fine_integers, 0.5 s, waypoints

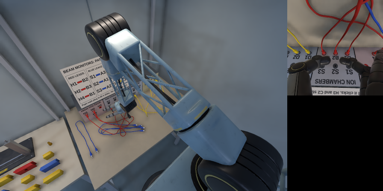R 762 -43 94, 63 -6 -77, 12 99 1, 24, tips 0 -25 158, 30 123 159, 0 22 160, -30 122 160. Camera 142 217 952, 51 -42 -75, -64 -77 0
76247,-4290,9397,1485,24472,-340,2377,0,-2476,15768,3034,12303,15855,0,2232,15999,-3034,12191,15953

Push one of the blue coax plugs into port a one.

71572,-4649,13471,7785,22537,-2811,2414,0,-2482,15744,3034,12491,15675,0,2311,15968,-3034,12598,15547
